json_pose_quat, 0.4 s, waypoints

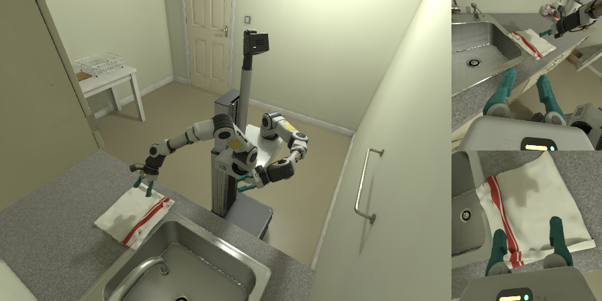R -237 -609 1010, -5 -64 -76, -100 9 0, 72. L 156 -417 1113, -72 -60 -35, -65 76 4, 36. Camera 415 -995 1837, -38 66 -65, 85 52 3
{"right": {"position": [-0.237, -0.609, 1.010], "rotation": [0.253, 0.635, -0.692, 0.232], "gripper": 0.072}, "left": {"position": [0.156, -0.417, 1.113], "rotation": [0.541, 0.295, -0.766, 0.185], "gripper": 0.036}}

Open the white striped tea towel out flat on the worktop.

{"right": {"position": [-0.260, -0.623, 0.944], "rotation": [0.230, 0.633, -0.710, 0.207]}, "left": {"position": [0.156, -0.418, 1.113]}}
